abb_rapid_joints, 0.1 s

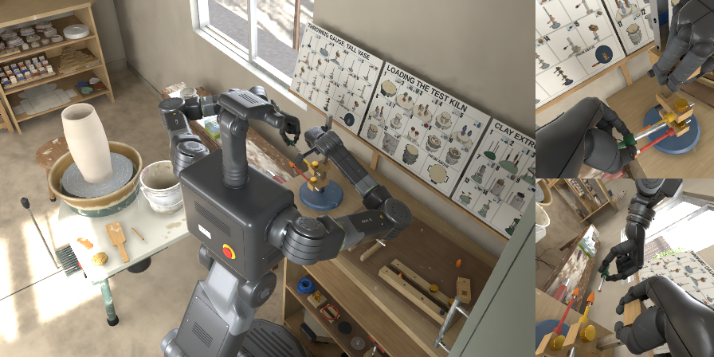R joints 70 17 -69 105 44 -59 11, 475 114 256, 43 14 -89, 31 91 29, 11, tips 15 36 122, 23 60 124, 7 63 124, -10 44 56, -22 41 51. L joints 72 65 -70 105 85 -56 25, 483 237 219, -9 -27 -96, -94 34 0, 5, tips 16 -33 124, 16 -60 125, 7 -45 63, -10 -43 56, -22 -42 50. Torso joints 383. Base. Camera -604 -685 1315, 53 51 -67, 69 -72 0
T_ROB_R: MoveAbsJ [70.4,16.6,-69.2,104.9,44.2,-59.1,10.6], vmax, fine, tool0;
T_ROB_R: g_MoveTo 10.8;
T_ROB_R: Set_thumb [15.2,35.6,121.6];
T_ROB_R: Set_index [23.3,59.7,124.2];
T_ROB_R: Set_middle [6.5,63.1,124.4];
T_ROB_R: Set_ring [-10.3,43.6,56.5];
T_ROB_R: Set_little [-21.8,41.4,51.1];
T_ROB_L: MoveAbsJ [72.1,64.7,-69.6,105.4,85.0,-55.7,24.7], vmax, fine, tool0;
T_ROB_L: g_MoveTo 4.6;
T_ROB_L: Set_thumb [15.8,-32.7,123.8];
T_ROB_L: Set_index [16.2,-59.9,124.9];
T_ROB_L: Set_middle [6.6,-44.8,62.7];
T_ROB_L: Set_ring [-10.0,-43.1,55.5];
T_ROB_L: Set_little [-21.9,-42.0,50.5];
Set_torso [382.9];
Set_base [0.0,0.0,0.0];

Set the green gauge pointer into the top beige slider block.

T_ROB_R: MoveAbsJ [70.5,16.7,-68.9,103.8,45.8,-59.0,10.0], vmax, fine, tool0;
T_ROB_R: g_MoveTo 9.4;
T_ROB_R: Set_thumb [15.2,34.6,121.6];
T_ROB_R: Set_index [23.3,59.7,123.2];
T_ROB_R: Set_middle [6.5,64.1,124.4];
T_ROB_R: Set_ring [-10.3,43.6,55.5];
T_ROB_R: Set_little [-21.1,40.6,51.9];
T_ROB_L: MoveAbsJ [72.2,64.6,-69.6,105.3,85.0,-55.8,24.6], vmax, fine, tool0;
T_ROB_L: g_MoveTo 0.0;
T_ROB_L: Set_thumb [16.8,-45.8,119.8];
T_ROB_L: Set_index [17.6,-47.4,121.0];
T_ROB_L: Set_middle [6.6,-44.8,62.6];
T_ROB_L: Set_ring [-10.2,-43.4,55.4];
T_ROB_L: Set_little [-21.6,-42.0,50.4];
Set_base [0.1,0.1,0.0];
